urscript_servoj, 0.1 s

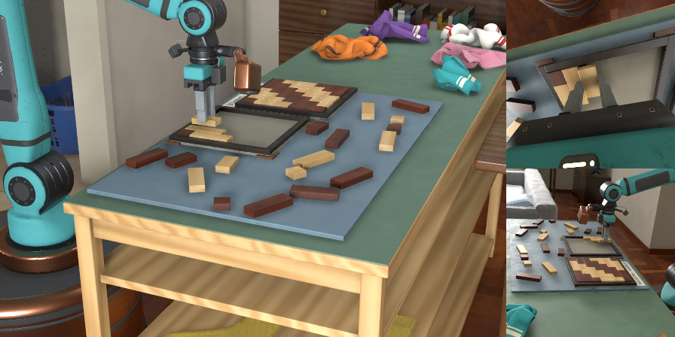R joints 12 -10 119 0 71 2, 530 -96 53, 0 0 -100, 24 97 0, 29. Camera 938 -1744 612, -17 91 -38, 98 18 -1
servoj([0.2014, -0.1700, 2.0731, -0.0002, 1.2359, 0.0415])
rq_move(189)

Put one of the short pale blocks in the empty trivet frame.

servoj([0.2056, -0.1678, 2.0901, -0.0001, 1.2159, 0.0375])
rq_move(255)
